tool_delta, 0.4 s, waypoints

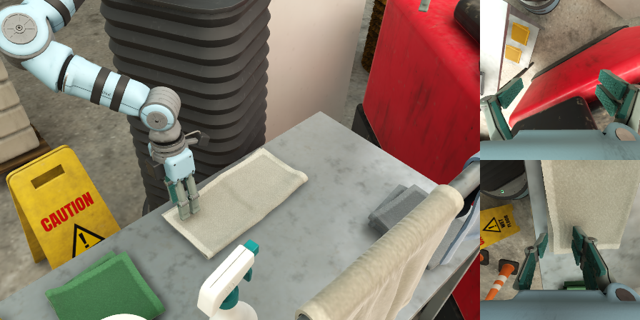R -129 679 571, 5 100 -7, 65 -9 -76, 44. L 451 450 1013, 0 100 0, 42 0 91, 120. Camera 714, -1 70 71, 100 1 0

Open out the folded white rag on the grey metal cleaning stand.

R501498508500500500489 L500500500
